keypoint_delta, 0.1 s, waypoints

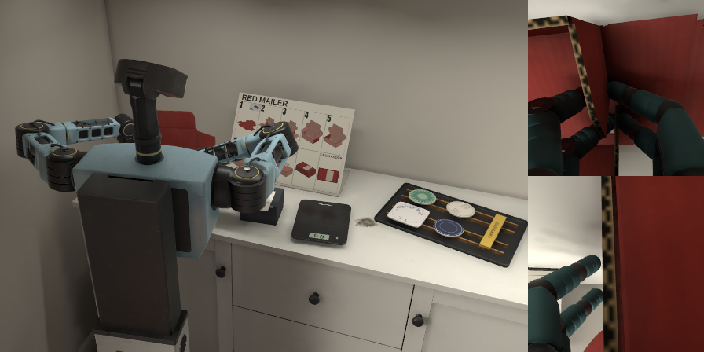R -211 1019 1697, -1 66 75, -100 -4 2, 26, tips 18 -21 131, 19 21 130, -19 20 131, -19 -20 131. L -442 1040 1686, 0 100 2, -99 0 16, 0, tips 18 -2 126, 19 -15 128, -19 -6 129, -19 7 130. Base. Camera 1056, 1 51 86, 100 -1 0

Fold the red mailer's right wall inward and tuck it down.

R498519498512485511504487513t500500500i500500500m500501500r500498500 L500511501498499497498499497t500487491i500517493m500529481r500470480 B500500500
